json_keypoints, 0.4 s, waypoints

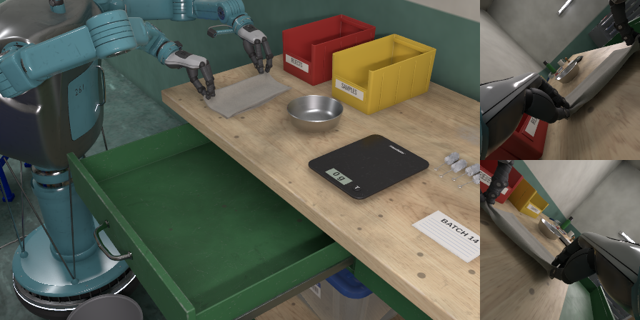R 553 -48 193, 42 -19 -89, 81 -36 46, 1, tips 15 36 124, 21 52 126, 4 51 126. L 671 122 195, 33 -33 -88, -63 62 -47, 0, tips 15 -35 125, 22 -48 125, 4 -50 125. Camera 928 -1336 846, -19 82 -55, 98 20 -4
{"right": {"points": [501.7, -25.0, 299.0, 544.2, -44.0, 187.9, 561.0, -51.5, 197.6], "thumb": [15.2, 35.8, 124.3], "index": [21.4, 52.1, 125.9], "middle": [3.6, 51.2, 125.6]}, "left": {"points": [631.1, 161.5, 300.6, 664.8, 128.1, 190.0, 677.5, 115.7, 199.4], "thumb": [14.5, -34.8, 125.1], "index": [22.2, -47.9, 124.8], "middle": [3.7, -50.5, 125.3]}}

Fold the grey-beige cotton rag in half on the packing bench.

{"right": {"points": [485.1, -14.5, 281.5, 527.4, -33.5, 170.3, 543.6, -40.7, 179.5], "thumb": [17.0, 53.0, 118.1], "index": [20.3, 39.4, 120.8], "middle": [4.2, 45.5, 122.7]}, "left": {"points": [615.0, 172.6, 282.3, 648.3, 139.3, 171.4, 660.9, 126.9, 180.8], "thumb": [16.6, -55.2, 118.1], "index": [20.0, -38.4, 121.2], "middle": [4.4, -44.5, 122.2]}}
